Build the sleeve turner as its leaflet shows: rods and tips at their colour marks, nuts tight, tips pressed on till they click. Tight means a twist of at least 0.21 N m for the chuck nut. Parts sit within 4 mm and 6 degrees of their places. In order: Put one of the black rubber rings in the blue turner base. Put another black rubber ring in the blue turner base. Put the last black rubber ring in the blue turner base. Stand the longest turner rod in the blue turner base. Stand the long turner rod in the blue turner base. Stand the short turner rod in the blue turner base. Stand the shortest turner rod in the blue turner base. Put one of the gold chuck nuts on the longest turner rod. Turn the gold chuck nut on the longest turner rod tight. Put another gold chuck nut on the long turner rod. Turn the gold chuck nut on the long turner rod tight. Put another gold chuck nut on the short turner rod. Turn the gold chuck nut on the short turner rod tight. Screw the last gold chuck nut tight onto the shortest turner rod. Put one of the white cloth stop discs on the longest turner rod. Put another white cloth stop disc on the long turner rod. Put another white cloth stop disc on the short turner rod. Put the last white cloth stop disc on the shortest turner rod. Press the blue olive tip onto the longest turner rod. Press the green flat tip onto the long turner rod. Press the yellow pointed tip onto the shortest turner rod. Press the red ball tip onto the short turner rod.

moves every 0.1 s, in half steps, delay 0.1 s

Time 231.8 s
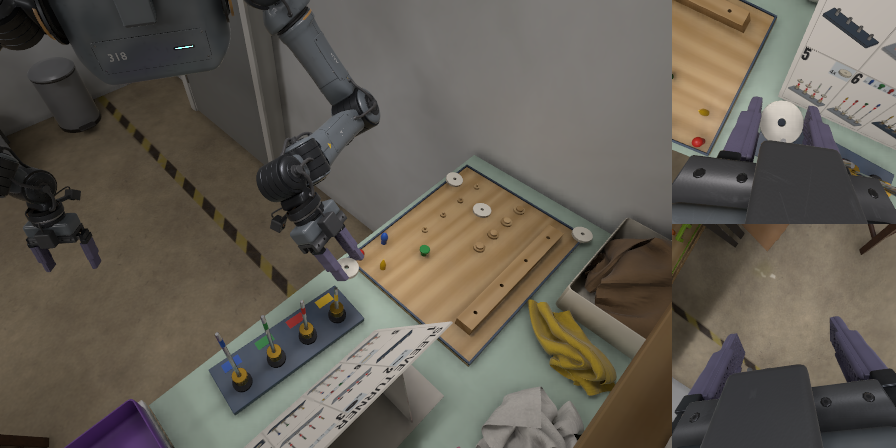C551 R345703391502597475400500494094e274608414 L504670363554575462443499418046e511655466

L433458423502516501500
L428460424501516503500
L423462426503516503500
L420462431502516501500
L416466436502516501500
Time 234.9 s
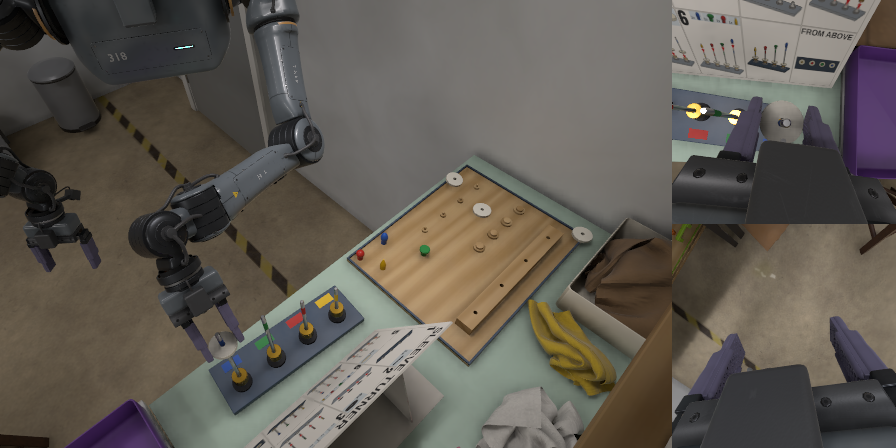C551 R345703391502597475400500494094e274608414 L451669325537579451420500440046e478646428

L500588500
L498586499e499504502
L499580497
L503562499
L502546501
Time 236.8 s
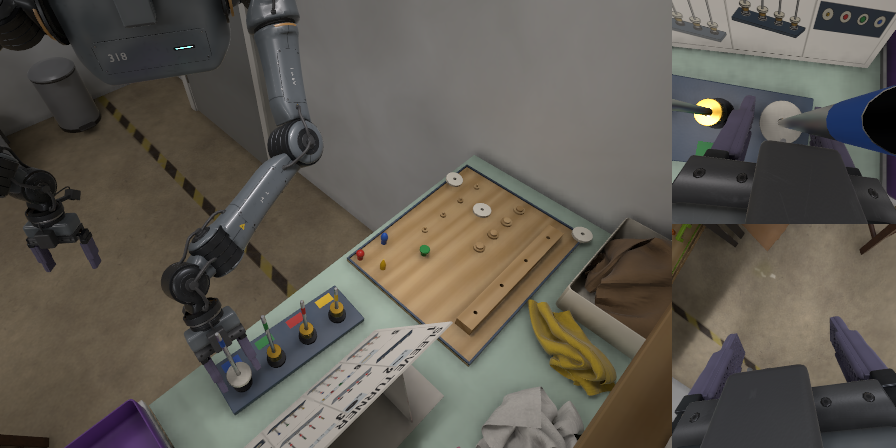C551 R345703391502597475400500494094e274608414 L451704325537579451420500440060e477648430

L487480519
L479466531
L480462542
L493466548501496498500
L516474554501492498500
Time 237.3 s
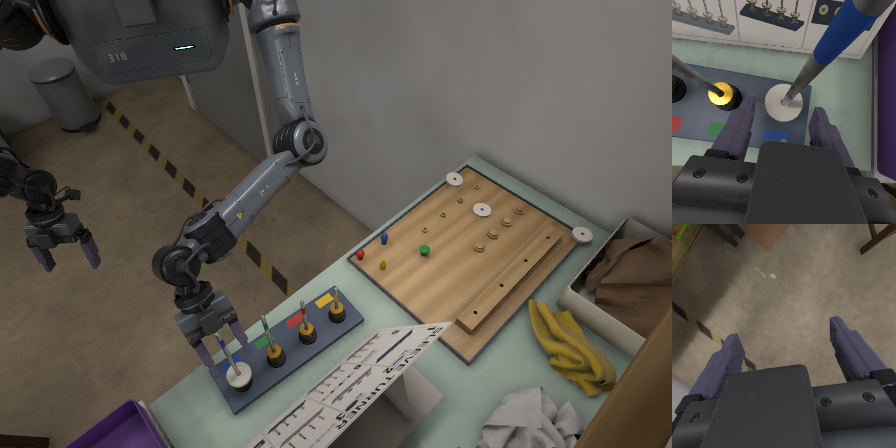C551 R345703391502597475400500494094e274608414 L447697332536579450420500441060e480651433

L539484559500490500500
L560492566500488500500
L574496571502486501500
L579496573502486501500
L583496574500484500500
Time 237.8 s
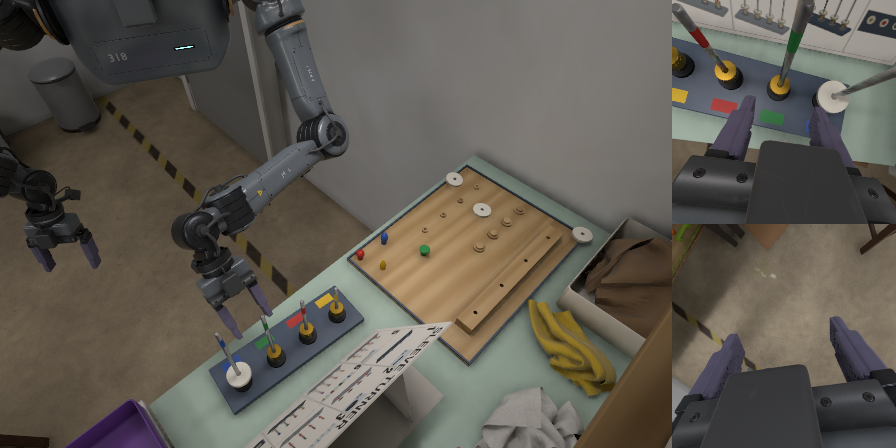C551 R346703391502597475400500494094e274608414 L459692349541579454426500433060e493655445

L585496574501484498500
L584498570501486498500
L583500567500486500500
L584500570500484500500
L586500573501484498500
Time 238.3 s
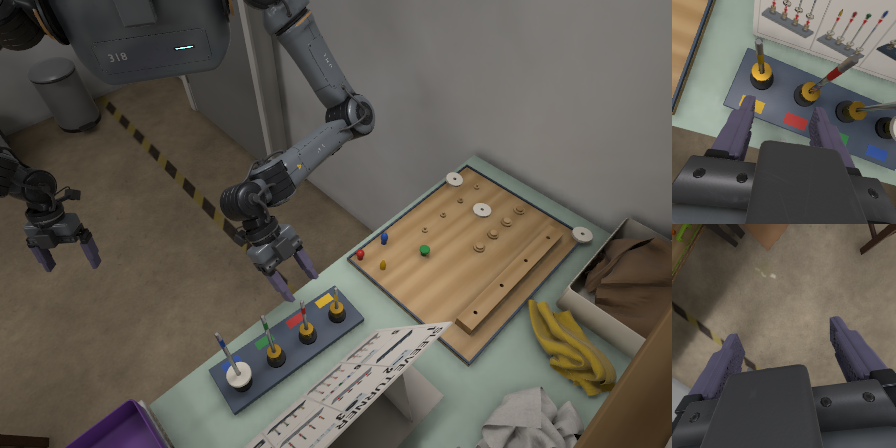C551 R346703391502597475400500494094e274608414 L483691369547579460436500424060e509656464

L584502572501484498500
L582502569500484500500
L583502567500486500500
L584504566500486500500e510492583
L584506566501484498500
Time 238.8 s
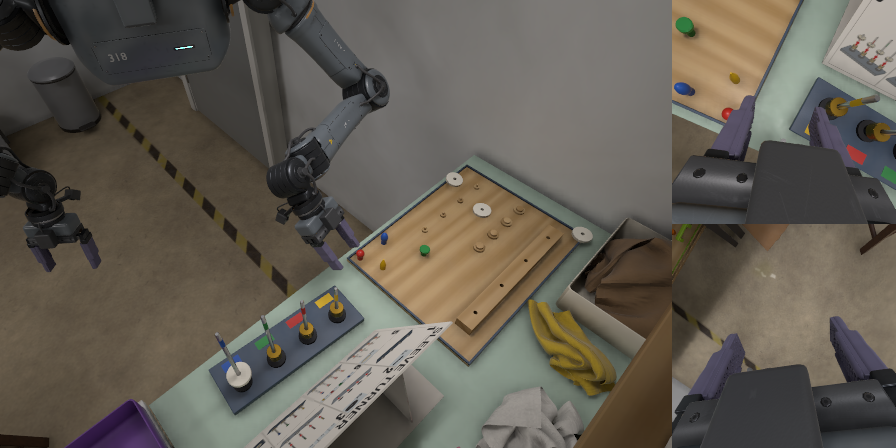C551 R346703391502597475400500494094e274608414 L506691388552579467447500415060e519653487

L584508566501484498500
L586508564500486500500
L587508562500486500500
L586510560500486500500
L587510554501484498500
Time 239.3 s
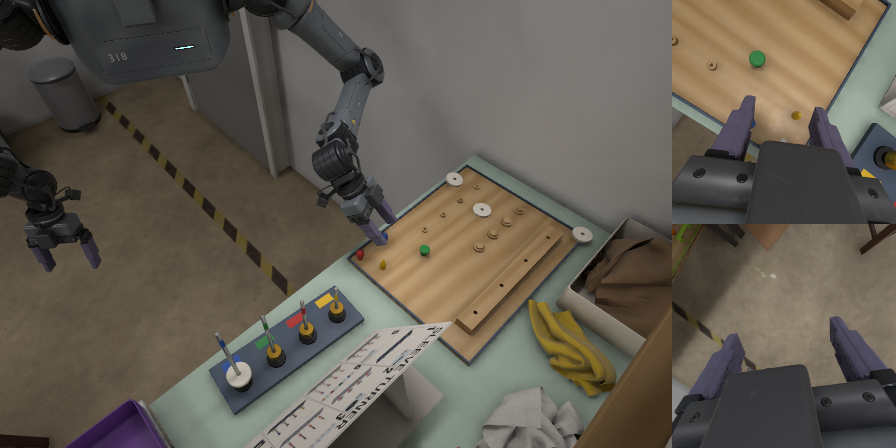C551 R346703391502597475400500494094e274608414 L528693404556579474458500409060e516652508

L589512555501484498500
L594512554500486500500
L591516555500486500500
L589518555501484498500
L591516555501484498500
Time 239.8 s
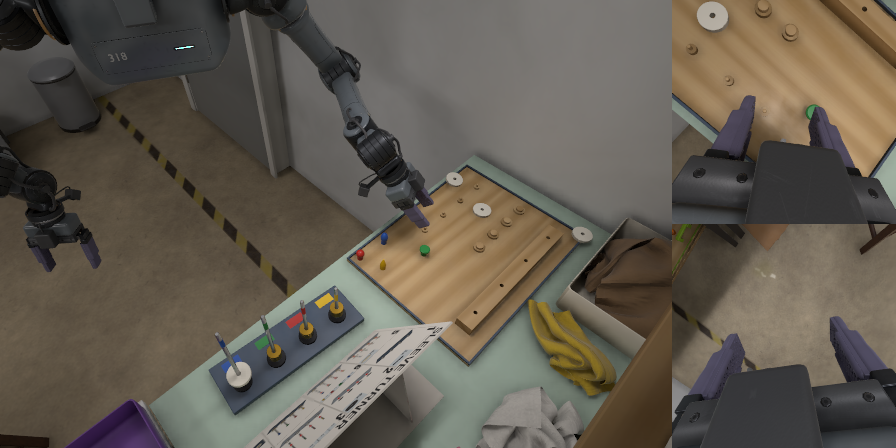C551 R345703391502597475400500494094e274608414 L555697421559579483473500404060e500659518

L591514555500486500500e472516491
L585516555500486500500e481512487
L576514550500486500500
L564510542500490500500
L549504531501492498500
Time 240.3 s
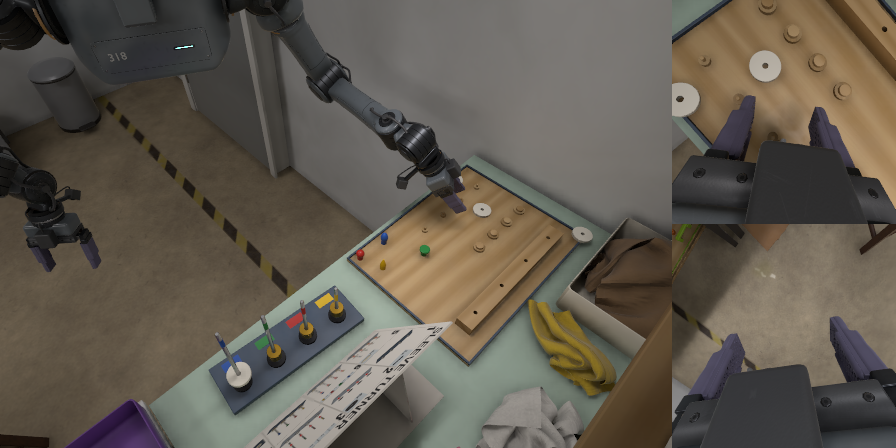C551 R345703391502597475400500494094e274608414 L579701436560579492486500401060e493664514

L531504521501494498500
L518502510
hold
hold
L500498500
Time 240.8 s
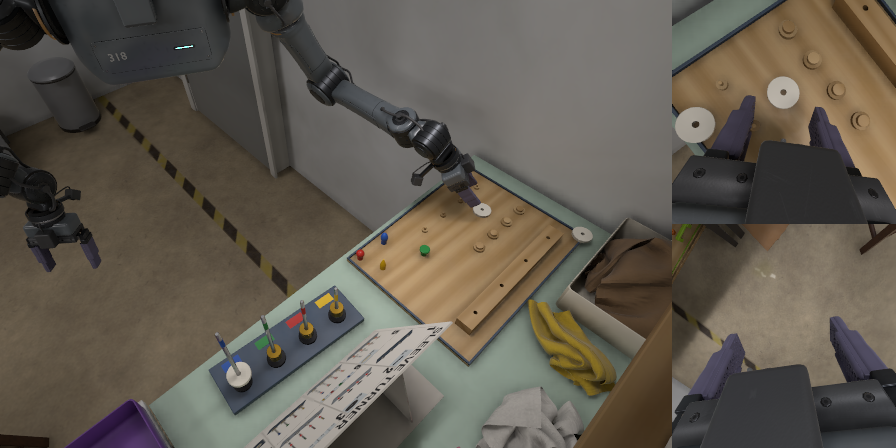C551 R346703391502597475400500494094e274608414 L588702441561579495490501400060e494664513

hold
L503504499
L507510498
L516520497
L527534496499500502500
